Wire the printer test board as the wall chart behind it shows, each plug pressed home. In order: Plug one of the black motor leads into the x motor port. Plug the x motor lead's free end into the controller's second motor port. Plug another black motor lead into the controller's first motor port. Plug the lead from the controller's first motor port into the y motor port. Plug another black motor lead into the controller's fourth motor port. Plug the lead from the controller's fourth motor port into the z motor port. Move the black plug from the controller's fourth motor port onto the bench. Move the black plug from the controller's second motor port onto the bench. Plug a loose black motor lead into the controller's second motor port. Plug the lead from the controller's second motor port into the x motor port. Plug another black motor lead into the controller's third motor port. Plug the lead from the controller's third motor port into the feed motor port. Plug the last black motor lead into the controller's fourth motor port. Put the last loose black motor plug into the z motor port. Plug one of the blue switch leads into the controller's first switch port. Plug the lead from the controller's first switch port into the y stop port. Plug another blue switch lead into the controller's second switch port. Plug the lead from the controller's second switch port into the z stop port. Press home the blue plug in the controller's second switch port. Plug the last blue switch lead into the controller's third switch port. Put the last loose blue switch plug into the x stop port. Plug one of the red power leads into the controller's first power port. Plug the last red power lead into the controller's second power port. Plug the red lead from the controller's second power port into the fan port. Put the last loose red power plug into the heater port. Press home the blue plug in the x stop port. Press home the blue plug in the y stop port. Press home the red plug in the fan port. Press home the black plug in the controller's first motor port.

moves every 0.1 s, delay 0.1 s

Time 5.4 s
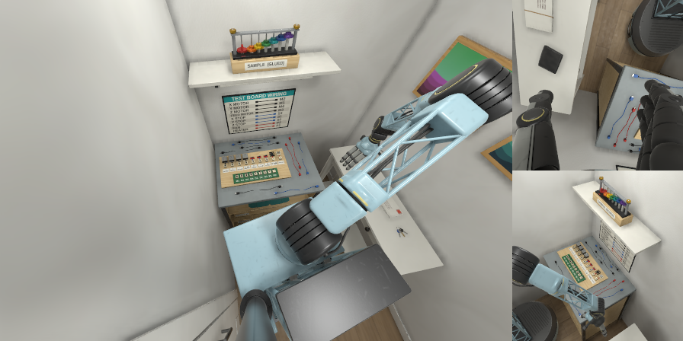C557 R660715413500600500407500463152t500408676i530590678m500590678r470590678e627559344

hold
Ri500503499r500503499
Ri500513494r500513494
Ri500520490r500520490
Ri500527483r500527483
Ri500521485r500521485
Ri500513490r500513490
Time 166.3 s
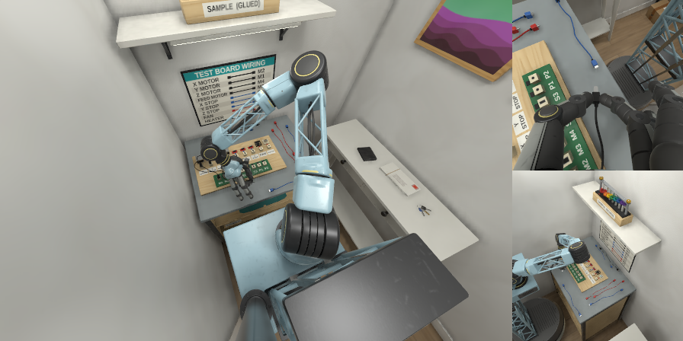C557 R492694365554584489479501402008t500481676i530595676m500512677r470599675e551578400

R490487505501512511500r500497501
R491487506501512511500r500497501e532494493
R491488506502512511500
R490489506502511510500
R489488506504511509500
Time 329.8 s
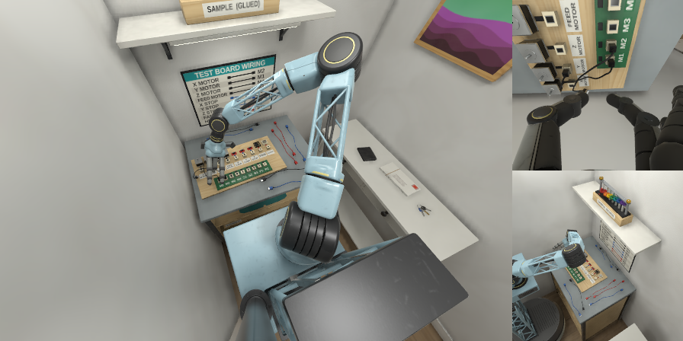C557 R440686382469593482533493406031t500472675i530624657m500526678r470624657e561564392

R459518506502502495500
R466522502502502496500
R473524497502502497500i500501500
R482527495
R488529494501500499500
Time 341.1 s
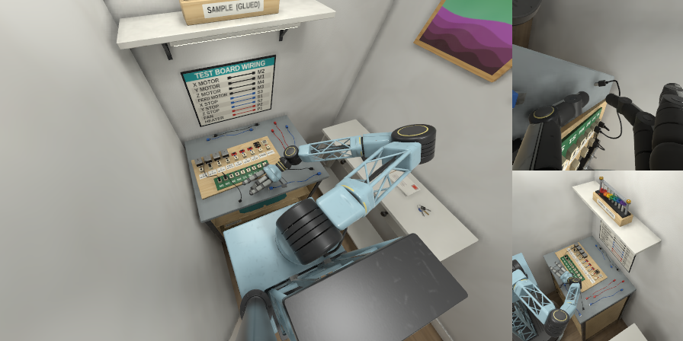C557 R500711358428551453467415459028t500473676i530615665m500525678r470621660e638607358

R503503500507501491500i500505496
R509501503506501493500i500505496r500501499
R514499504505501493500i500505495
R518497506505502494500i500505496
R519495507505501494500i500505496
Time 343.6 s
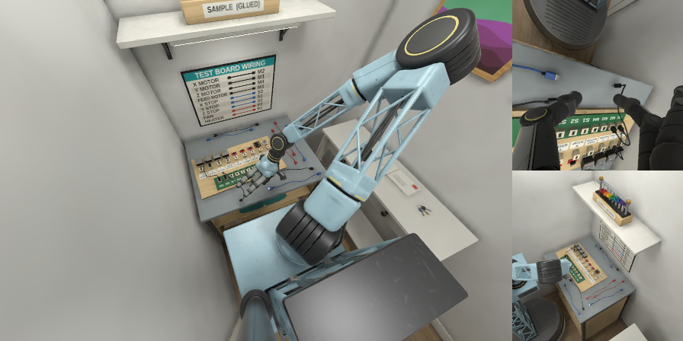C557 R504695358471592475427462443062t500457676i530625657m500542678r470624657e590538360

R477496492500500486500e444485516
R476498492500500486500e447492517
R474500492501500486500e450498519
R471502491501500487500e453507523
R468503491501500487500e456515528
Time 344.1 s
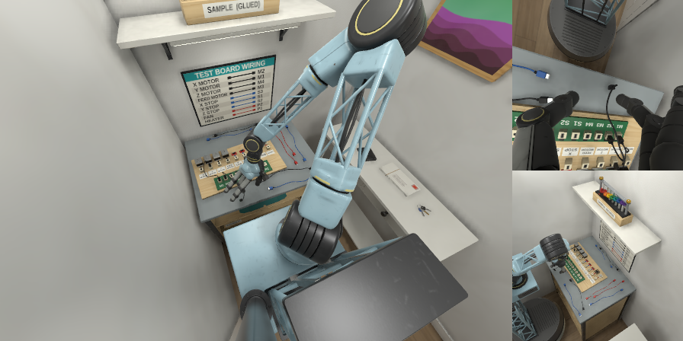C557 R493694354493597476420480443066t500454676i530625657m500544678r470624657e568534367

R468505491500500486500e456524532
R472509492500500486500e455528532
R483519492500500489500
R494528491500500494500t500502500m500498500
R501532491t500501499
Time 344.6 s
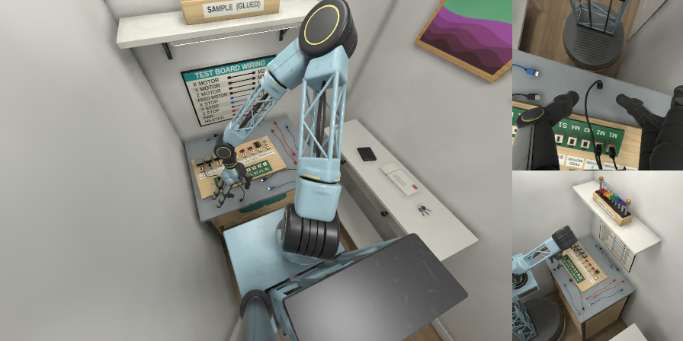C557 R480700350516596476417500444066t500454676i530625657m500544678r470624657e541548384

R503529492501500500500t500505499i500497502m500494499r500498502
R503522494t500502500i500499500m500498500r500500499
R502514496t500505500i500501499m500496500
R501507498t500505500m500495500r500501499
R500502499500500500500t500505500
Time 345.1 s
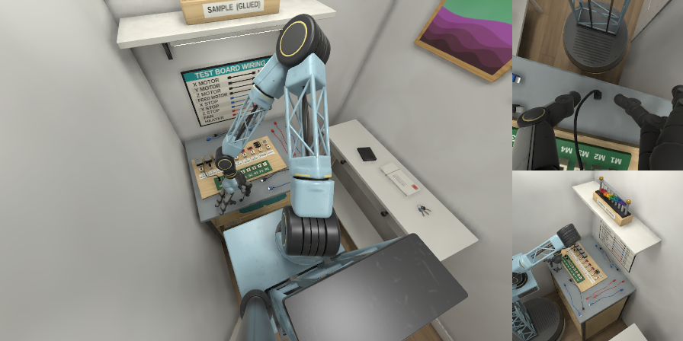C557 R481712347517596477417501444058t500458676i530624657m500540678r470621660e534553388

Ri500499501m500495499r500504497
Rt500507499i500494505m500490498r500499501
Rt500503500i500500501m500498500r500502498
Rt500502500m500499501
Rt500506499i500498502m500493499r500499500
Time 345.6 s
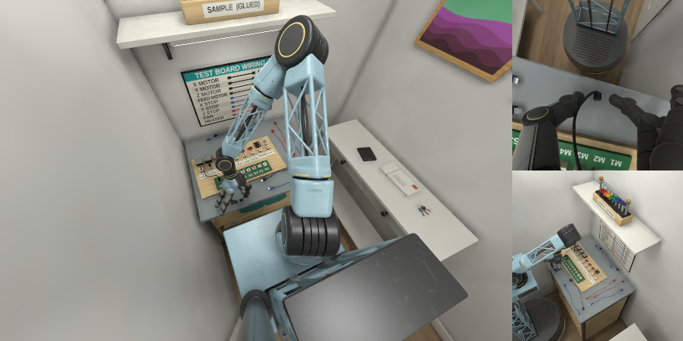C557 R481712346517596477417501444042t500465676i530622659m500530677r470623659e533553388

Rt500501500i500501499m500498500r500502498
Rm500502500r500505496
Rm500504501r500503497
Rr500503497
hold
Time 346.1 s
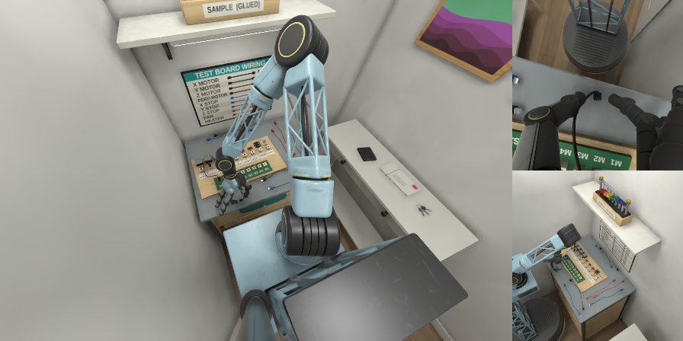C557 R481712346517596477417501444040t500467675i530624657m500530677r470623658e533553388

Rt500501500m500499500
R500503500t500500501
R500505499500500501500t500503500i500497503m500495499r500497503
R500506499t500501500i500501500m500499500r500501499
R501505499t500504500m500497501r500501499
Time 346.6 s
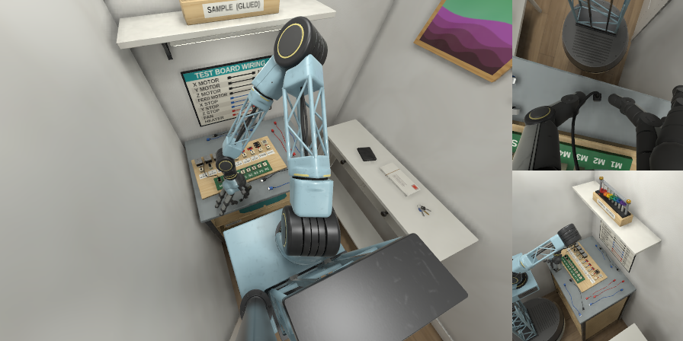C557 R481714346517596477417501444037t500468676i530624658m500528677r470623658e533554388

Rt500505500m500497501
R500501500t500505500m500496500
Rt500502500i500501499m500497499
Rt500504499i500498501m500493498r500495504
Rt500503500i500501498m500497500r500501500
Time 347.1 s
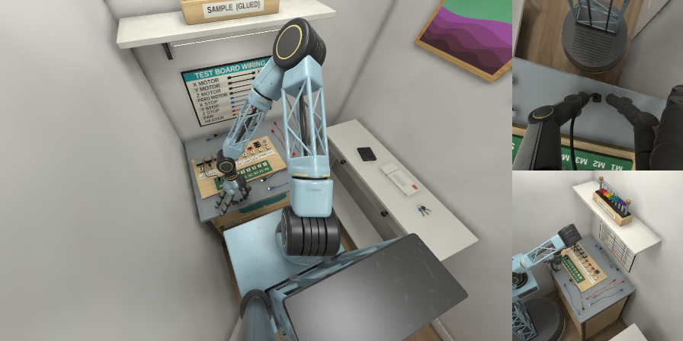C557 R481715346516596477417501444028t500473676i530623659m500524678r470624657e532555389

Rt500502500m500499500r500501500
Rt500504499i500502498m500495499r500496503
Rt500499500i500506495m500501500r500501500
Rt500502500i500505496m500497500r500500499
Rt500500501i500506495m500501501r500505495
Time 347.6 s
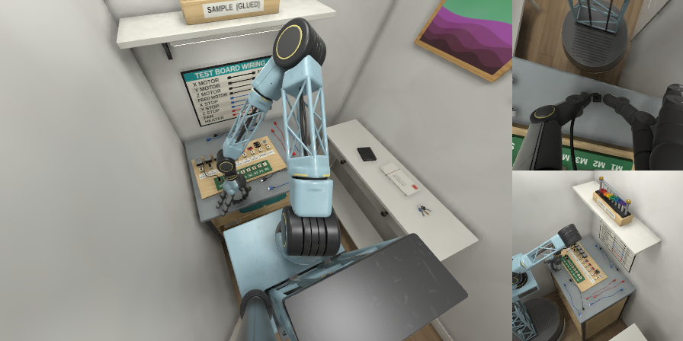C557 R481715346516596477417501444021t500476675i530620661m500520677r470620661e532555389

Rt500504501m500497501
Rm500497501
Rt500505500m500496500
Rt500506500m500495500
Rt500506500m500495500
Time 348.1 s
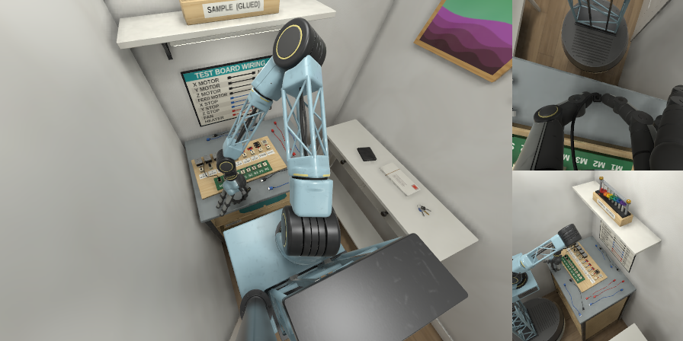C557 R481715346516596477417501444013t500481676i530624658m500517678r470619662e532555389

Rt500502499m500497499
Rt500503498i500498501m500492497r500503498
Rt500504498i500494505m500492496r500498501
Rt500506498i500492506m500491497r500495504
Ri500495504r500492506
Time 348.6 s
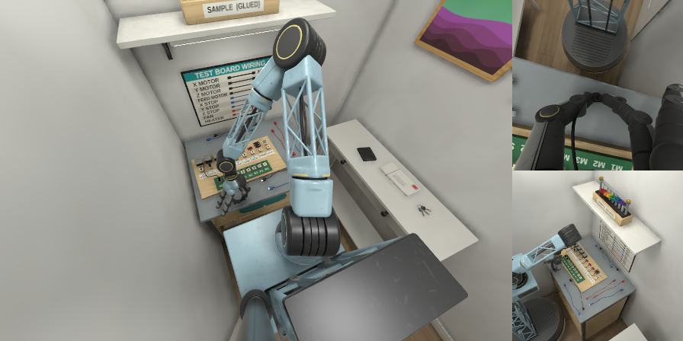C557 R481715346516596477417501444011t500481676i530617664m500515678r470618663e532555389

R500501501i500498502r500492506
R499501502
R498501504i500499500r500495503
R497500505
R496500505i500497502r500497502
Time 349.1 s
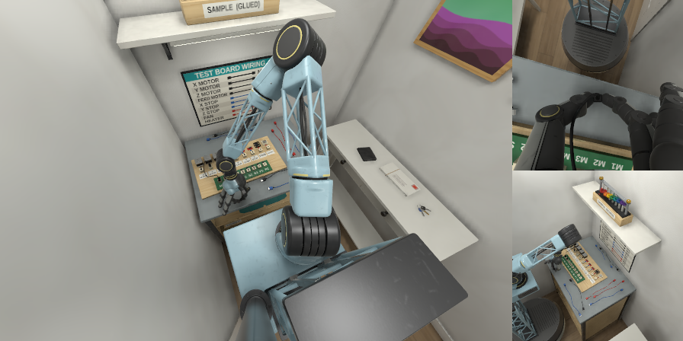C557 R480715347517596477417500444010t500482676i530610668m500515678r470608670e532555389

R496500505i500494504r500496502
R496501505
R496501506i500497502
R496501506m500492497r500497502
R497501505
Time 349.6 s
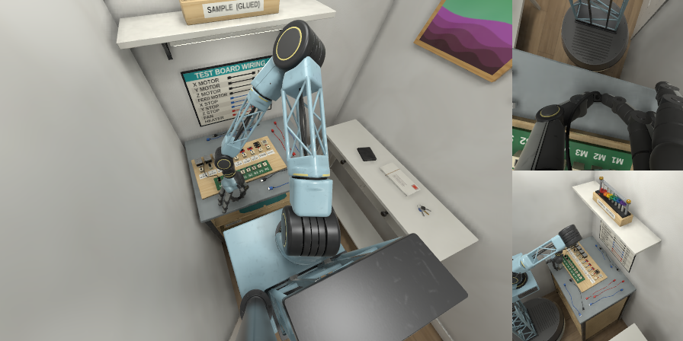C557 R478715350517596477417500444008t500483676i530605672m500514678r470603672e532556390

R497501504
R497502503e502505503
R497502504
R498503504r500501499
R497503504
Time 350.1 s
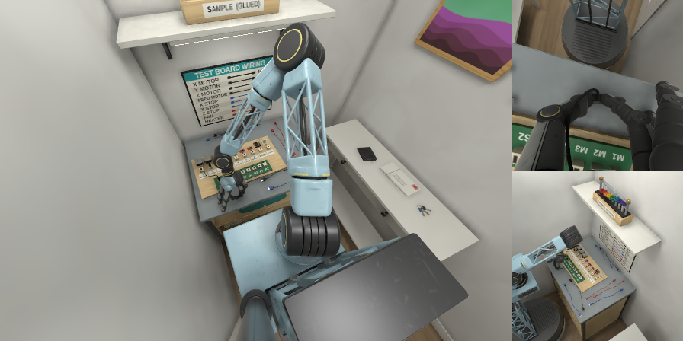C557 R477716352516596477417500444007t500483676i530605672m500513677r470601674e533558391

R498503503
Rr500498500
R500499500
R500498500
R499495500
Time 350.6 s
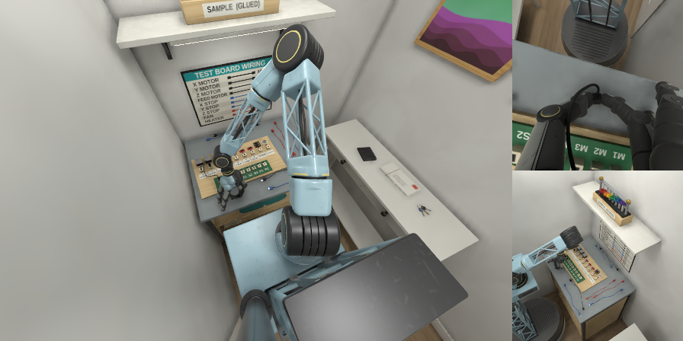C557 R476716353516596477417500444006t500483676i530605672m500513677r470599674e532559391

R500493500
R500493500
hold
hold
R502500501
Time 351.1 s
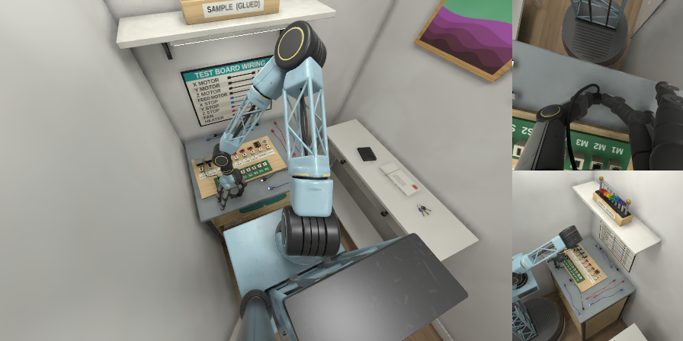C557 R476714353516596477417501444006t500483676i530605672m500513677r470599673e533557390

R511497507501501502500
R521495514501502505500
R526495519502503506500
R525499523502502506500e539494494
R520503524502502505500
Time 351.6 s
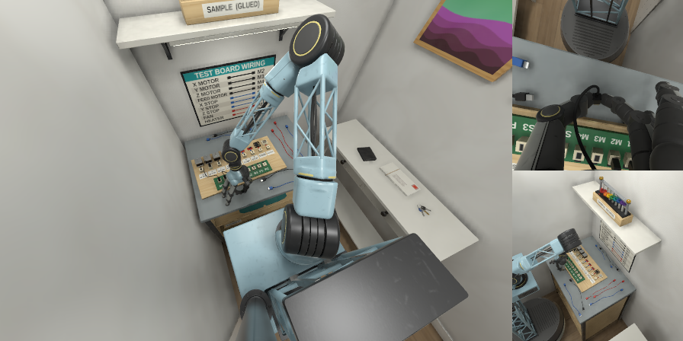C557 R483712359510597478416496446006t500483676i530605672m500513677r470599673e543553387

R517506525502502504500
R509506520503501504500
R500504513503500503500
R496501508503500502500
R497499506503501501500
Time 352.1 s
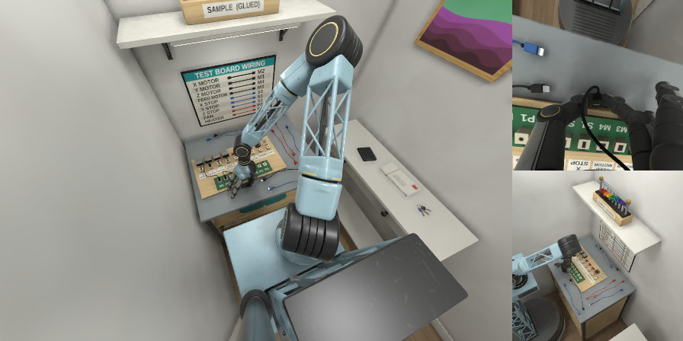C557 R489715369502598482415492447006t500483676i530605672m500513677r470599673e555553387

R498498505503500501500
R498497504503500501500
R498496505503500502500
R498496506504500503500e502493495
R498497507504500503500
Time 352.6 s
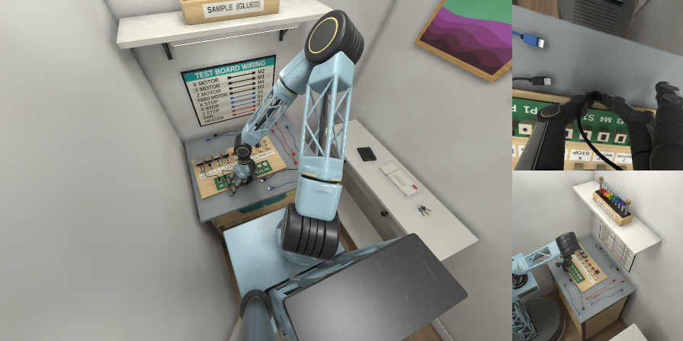C557 R488714372500599487415493447006t500484676i530605672m500513677r470599673e553550385

R497498506504501502500
R497499506505501502500
R497499505505500503500
R499499505504500503500
R499499504504500503500
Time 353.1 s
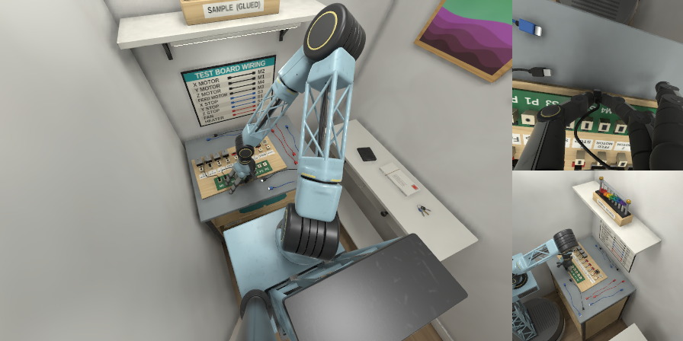C557 R486713375495600495415493448005t500484675i530605672m500512677r470599673e551546382

R498500504504500502500
R498499503503500501500
R499497502
R499495501
R500491499
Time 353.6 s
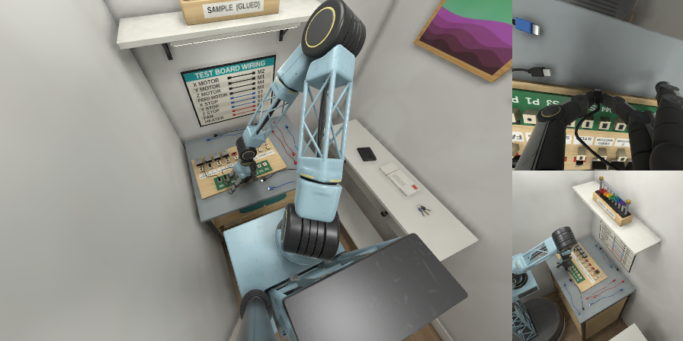C557 R486713375493600498415493448005t500484675i530605672m500512677r470599673e549543380

R502488497499499499500
R503486496i500501499r500501500
R502487497498500499500r500502500
R500491498i500500499
Rt500504499i500498501m500494498
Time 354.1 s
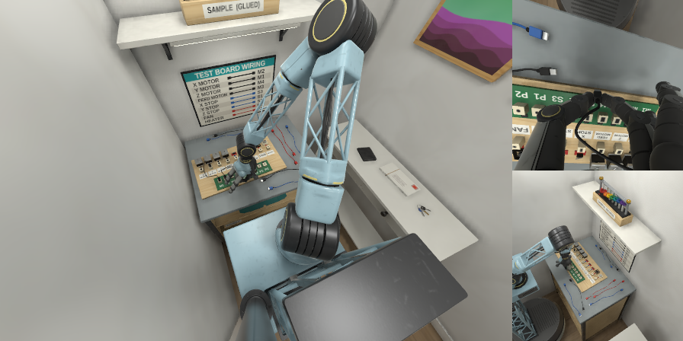C557 R487707374494600497415493447005t500484675i530606671m500512677r470601673e552539376

Ri500496502r500499500
Ri500495502
Rt500505498i500497501m500492497
R501498503499497499500t500509496m500486494r500501500
R503496506498493497500t500512495i500499501m500481492r500499501
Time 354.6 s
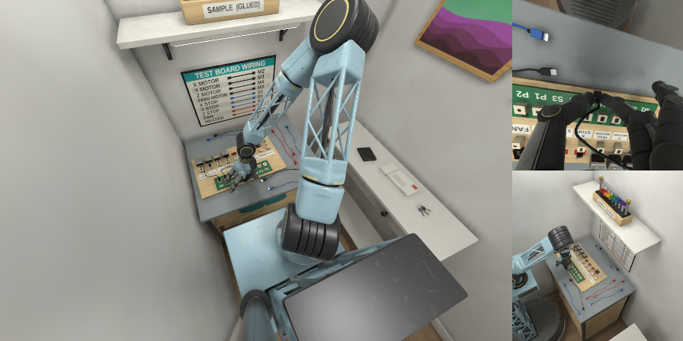C557 R487706373494600496415493447004t500485676i530600673m500512677r470601673e552539376

R506493510497489496500i500497502r500496502
R507492513497485495500t500512495i500495502r500495502
R507491514496484494500i500496502r500496502
R506491514496483494500i500497501r500497501
R506492514496483494500
